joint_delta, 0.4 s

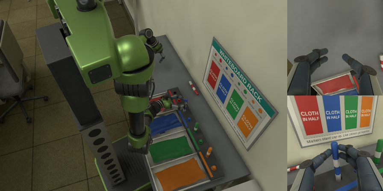R joints -53 -15 80 -116 -48 -144, 451 -77 134, 88 -48 0, -48 -88 -2, 14, tips 0 -16 146, 12 15 146, -12 15 146. L joints 25 1 103 36 -87 118, 486 339 137, 0 0 -100, 76 -65 0, 35, tips 0 27 146, 12 -26 147, -12 -25 146. Torso joints 707. Base. Camera -95 -694 1227, 25 57 -78, 88 -46 -6

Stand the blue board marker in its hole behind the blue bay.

R500510467482490528486t500509497i500492497m500493497 L500500500500500500499t500500500i500500500m500500500 B500500500
